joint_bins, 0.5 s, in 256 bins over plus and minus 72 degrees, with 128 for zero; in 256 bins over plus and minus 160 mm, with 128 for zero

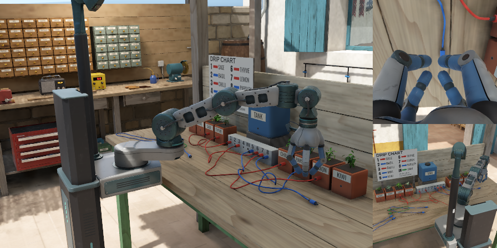R joints 34 18 59 33 3 89 -7, 520 -512 970, 0 0 -100, 68 -74 -1, 23, tips 0 -21 158, 21 0 157, 0 21 157, -21 0 157. Torso joints 587. Base. Camera -434 -1427 1466, 45 86 -24, 88 -48 -3

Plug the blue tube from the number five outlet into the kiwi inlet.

128 126 128 137 124 119 133 37 128 128 128 128 128 128 128 128 128 128 128 128 128 128 128 128
